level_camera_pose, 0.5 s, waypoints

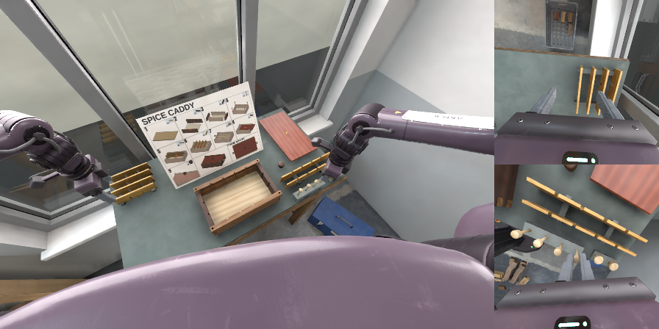R 297 615 327, 0 100 0, 51 0 86, 13. L -462 563 252, 0 100 0, -48 0 88, 78. Base. Camera 713, 0 85 53, 100 0 0
R574654332500600500551500586013 L385641313500600500452500588078 B500500500

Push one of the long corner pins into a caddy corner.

R571627331500600500551500586000
